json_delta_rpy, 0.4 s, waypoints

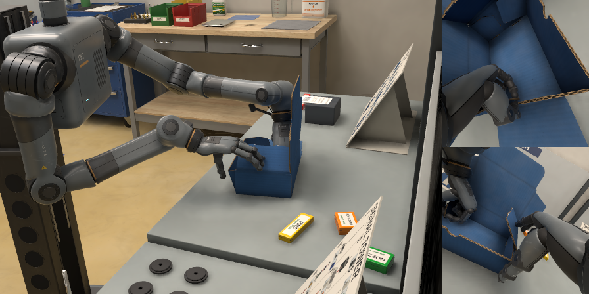R 519 -46 882, 47 10 -88, 88 -16 45, 96, tips 17 -14 121, 29 109 122, 6 108 124, -18 108 121. L 625 151 803, -1 33 -94, -16 93 33, 0, tips 14 -30 109, 24 -44 103, 6 -45 63, -14 -43 56. Base. Camera 617 -1232 1477, -12 91 -41, 99 10 -5

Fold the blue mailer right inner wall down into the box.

{"right": {"position": {"x": 19.3, "y": 14.7, "z": -3.5}, "rotation": {"roll": -2.9, "pitch": 1.4, "yaw": -6.1}, "thumb": {"thumb_x": 0.3, "thumb_y": -0.6, "thumb_z": -0.3}, "index": {"index_x": -0.1, "index_y": -1.1, "index_z": 0.4}, "middle": {"middle_x": 0.0, "middle_y": 0.2, "middle_z": 0.0}, "ring": {"ring_x": -0.4, "ring_y": 0.1, "ring_z": 0.0}}, "left": {"position": {"x": 0.9, "y": 1.8, "z": -15.9}, "rotation": {"roll": 0.9, "pitch": 1.0, "yaw": -0.5}, "thumb": {"thumb_x": 7.2, "thumb_y": -28.5, "thumb_z": -17.2}, "index": {"index_x": -0.9, "index_y": 14.9, "index_z": -10.5}, "middle": {"middle_x": 0.0, "middle_y": 0.0, "middle_z": 0.1}, "ring": {"ring_x": 0.1, "ring_y": 0.0, "ring_z": 0.1}}}
